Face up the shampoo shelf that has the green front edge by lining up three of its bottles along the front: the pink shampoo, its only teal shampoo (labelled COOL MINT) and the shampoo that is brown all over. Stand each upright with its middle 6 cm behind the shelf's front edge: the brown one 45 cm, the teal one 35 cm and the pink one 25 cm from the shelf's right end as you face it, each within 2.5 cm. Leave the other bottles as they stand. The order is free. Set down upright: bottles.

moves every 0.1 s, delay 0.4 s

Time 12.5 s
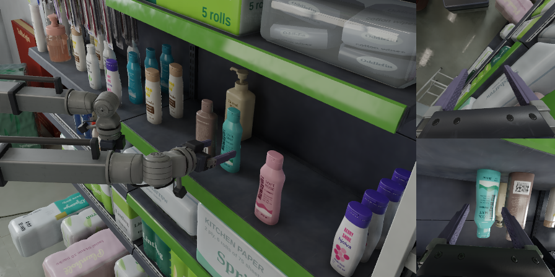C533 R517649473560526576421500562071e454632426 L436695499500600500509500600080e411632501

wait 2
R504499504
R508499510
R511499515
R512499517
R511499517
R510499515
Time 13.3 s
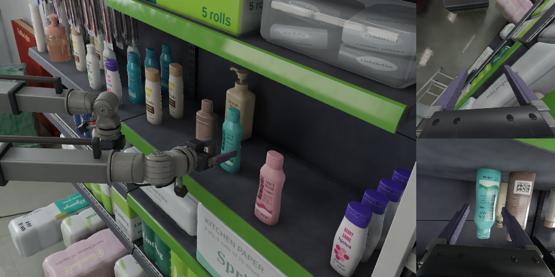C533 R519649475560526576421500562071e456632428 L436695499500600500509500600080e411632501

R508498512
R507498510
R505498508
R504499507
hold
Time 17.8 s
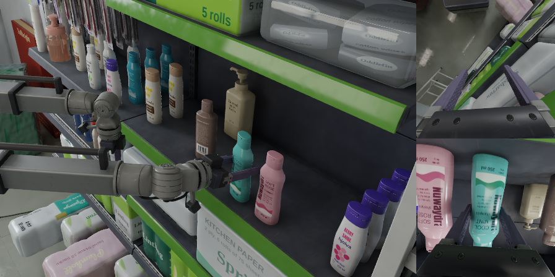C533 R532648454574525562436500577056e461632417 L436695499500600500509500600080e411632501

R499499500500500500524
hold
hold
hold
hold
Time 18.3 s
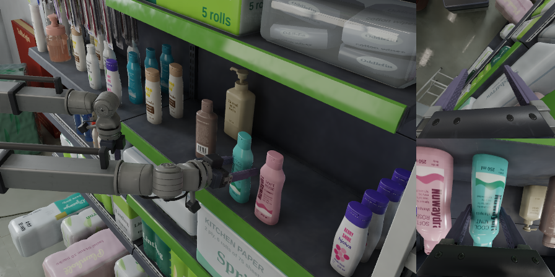C533 R532649454574526562436500577056e461632417 L436695499500600500509500600080e411632501

hold
hold
hold
R495499497
R488499492
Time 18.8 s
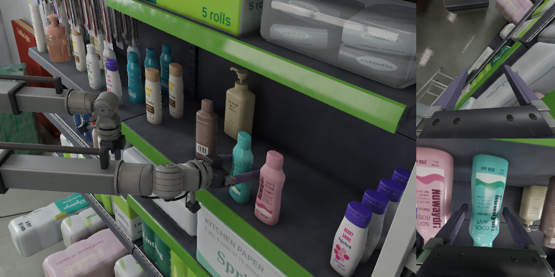C533 R532649454574526562436500577080e461632417 L436695499500600500509500600080e411632501

R478498489500499500500
R468498490500498500500
R462498498500497500500
R462498513500496500500
R465498530500495500500
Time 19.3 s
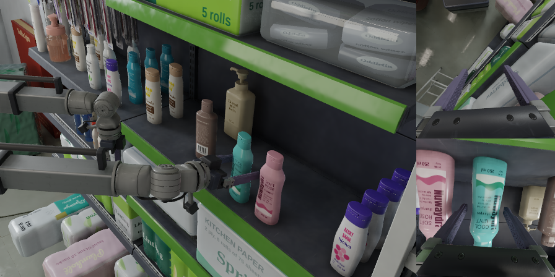C533 R528649451574526562436500576080e457632414 L436695499500600500509500600080e411632501

R470498542500495500500
R475499547500494500500
R480499549500494500500
R483498545500496500500
R485498537500497500500
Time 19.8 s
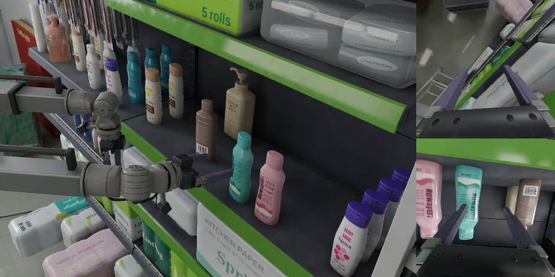C533 R511649458570526567431500572080e441632420 L436695499500600500509500600080e411632501

R487499528500497500500
R489499520
R492499511
hold
hold
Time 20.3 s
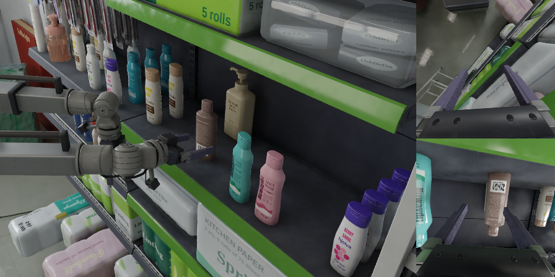C533 R500649482564526572425500566080e435632436 L436695499500600500509500600080e411632501

hold
hold
R499498500
R500498500
hold
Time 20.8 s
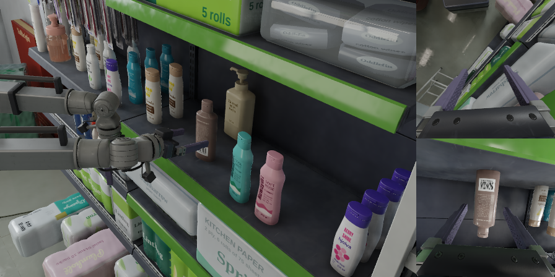C533 R499649485564526573425500566080e434632438 L436695499500600500509500600080e411632501

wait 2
R504499505
R509498511
R515498519
R519498523
R518499522
R515499519
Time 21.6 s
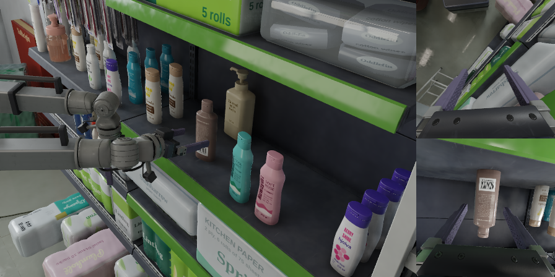C533 R501649488564526573425500566080e436632440 L436695499500600500509500600080e411632501

R511498514
R508498510
R504498505
hold
R499498499500500500460
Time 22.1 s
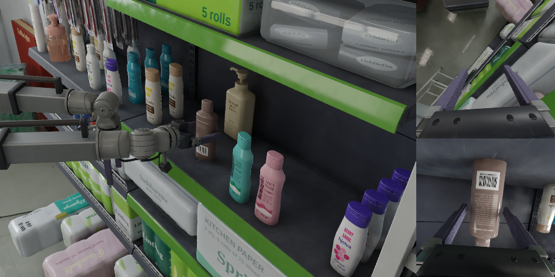C533 R510649498563526573425500566080e445632450 L436695499500600500509500600080e411632501

R499498499500500500460
R499499500500500500460
R499499500500500500460
R499498500500500500460
R499498499500500500490
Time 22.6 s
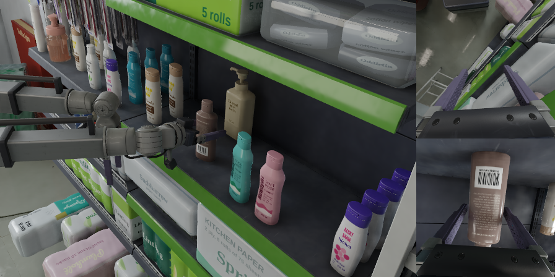C533 R511649500563526573425500566074e446632451 L436695499500600500509500600080e411632501

R499498499500500499490
R498494498501500498490
R497490497503500497500
R496487497504500497500
R496487497504500497500
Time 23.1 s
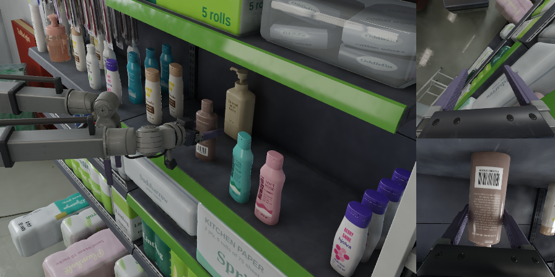C533 R511649500564525573425501566063e446632451 L436695499500600500509500600080e411632501

R497490498503500498500
hold
hold
hold
hold
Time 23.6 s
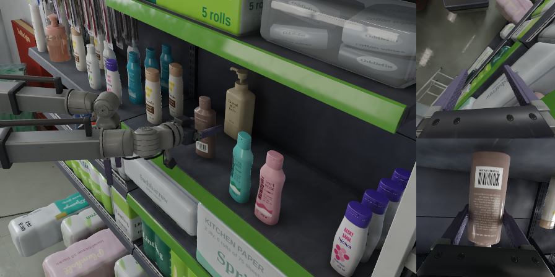C533 R510644498565518574425500566063e445632449 L436695499500600500509500600080e411632501

hold
hold
hold
R498498500
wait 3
R501498492500501500500
R503498482500503500500
R506498470500507500500
R509499463500510500500
R509498463500510500500
R507499469499508500500
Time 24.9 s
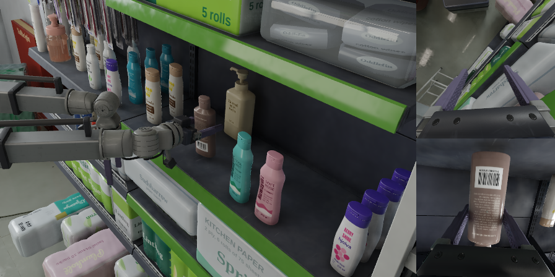C533 R511644495566518573426500567063e445632447 L436695499500600500509500600080e411632501

R507502473499507501500
R507504479498506502500
R505506487498503503500
R503508494497501503500
R502507499498501503500
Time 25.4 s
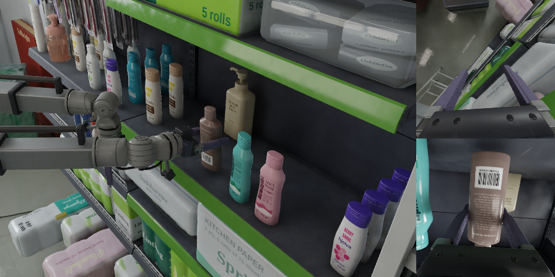C533 R516644479576519562436500577063e443632438 L436695499500600500509500600080e411632501

R501504501498501502500
R499501501499500501500
hold
hold
hold
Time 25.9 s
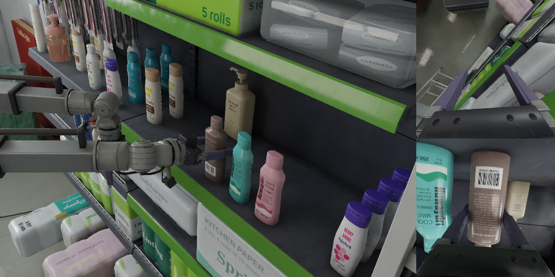C533 R519649474578526558440500580063e445632437 L436695499500600500509500600080e411632501

R499499500500500500517
hold
hold
hold
hold
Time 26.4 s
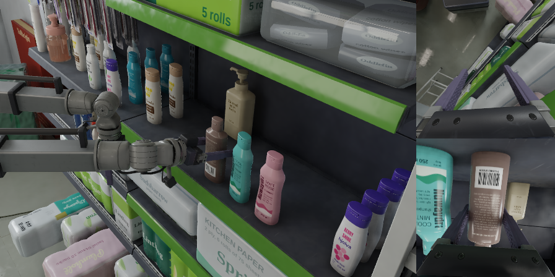C533 R519649474577526558440500580063e445632437 L436695499500600500509500600080e411632501

hold
hold
hold
R496499497
R489499492
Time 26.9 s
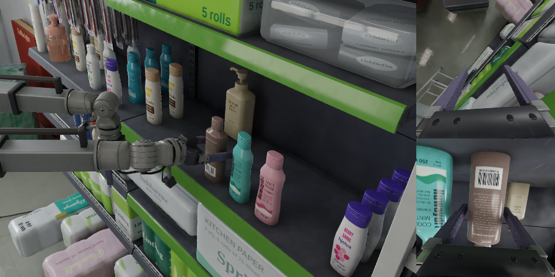C533 R519649474577526558440500580080e445632437 L436695499500600500509500600080e411632501

R479499485
R469499478
R462499474
R459498473
R462498474
R469499477
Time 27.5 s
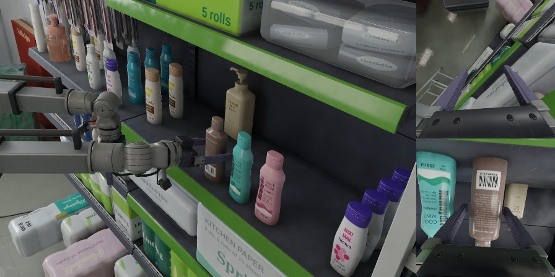C533 R513649470577526558440500580080e437632432 L436695499500600500509500600080e411632501

R476499482
R482499487
R489499492
R495499497
hold
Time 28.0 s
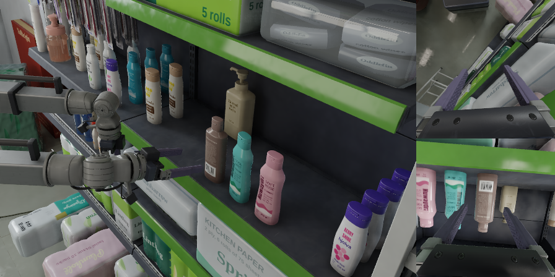C533 R493649455577526558440500580080e420632421 L436695499500600500509500600080e411632501

hold
hold
hold
hold
hold
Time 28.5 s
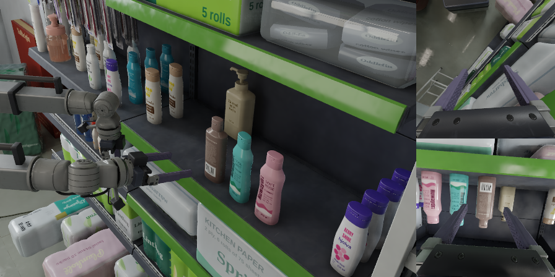C533 R490649453577526558440500580080e417632419 L436695499500600500509500600080e411632501

hold
hold
hold
hold
hold
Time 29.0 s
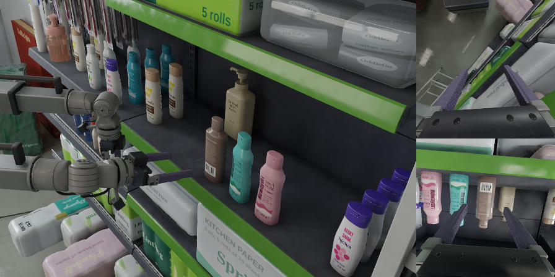C533 R490649453577526558440500580080e417632419 L436695499500600500509500600080e411632501

hold
hold
hold
hold
hold
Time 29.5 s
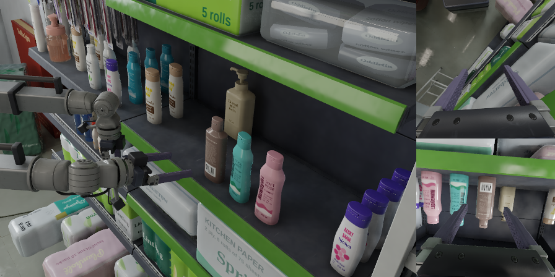C533 R490649453577526558440500580080e417632419 L436695499500600500509500600080e411632501

done
